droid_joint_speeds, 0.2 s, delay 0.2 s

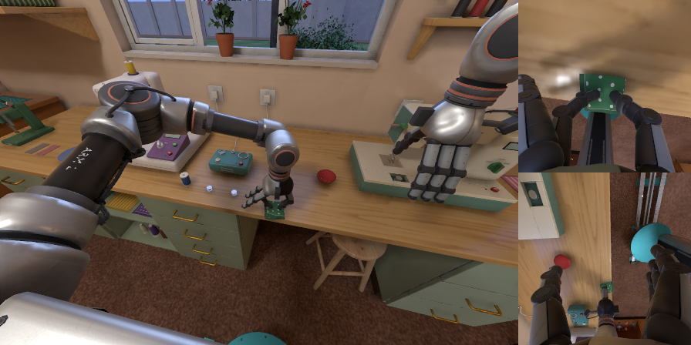R joints 108 51 -83 100 -75 108 53, 476 -262 456, 0 0 -100, -100 0 0, 126, tips 0 -75 145, 23 74 146, 0 74 147, -23 74 147. L joints 101 16 -110 92 -81 73 -14, 495 27 222, 1 1 -100, 6 -100 -1, 13, tips 0 16 145, 23 -100 131, 0 -14 146, -23 -103 129. Torso joints 555. Base. Camera 131 15 712, 72 14 -68, 18 -98 0

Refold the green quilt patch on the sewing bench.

[0.00, 0.00, 0.00, 0.00, 0.00, 0.00, 0.00, 0.00, 0.000, 0.000, 0.000, 0.000, 0.000, 0.000, 0.000, 0.000, 0.000, 0.000, 0.000, 0.000, 0.00, -0.01, 0.00, 0.05, -0.04, -0.01, -0.01, 0.87, 0.000, 0.000, 0.000, 0.000, 0.000, 0.000, 0.000, 0.000, 0.000, 0.000, 0.000, 0.000, 0.000, 0.000, 0.000, 0.00]
